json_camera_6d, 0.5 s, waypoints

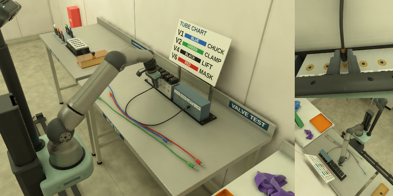R 54 -79 1588, 22 72 66, -55 -47 69, 14. Base. Camera 907, 0 -82 -57
{"arm": {"position": [0.054, -0.079, 1.588], "rotation": [-0.808, 0.512, -0.291, -0.548, -0.472, 0.691], "gripper": 0.014}, "base": [0.000, 0.000, 0.000]}

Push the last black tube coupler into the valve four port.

{"arm": {"position": [0.064, -0.084, 1.594], "rotation": [-0.807, 0.519, -0.283, -0.547, -0.474, 0.690], "gripper": 0.000}, "base": [0.000, 0.000, 0.000]}
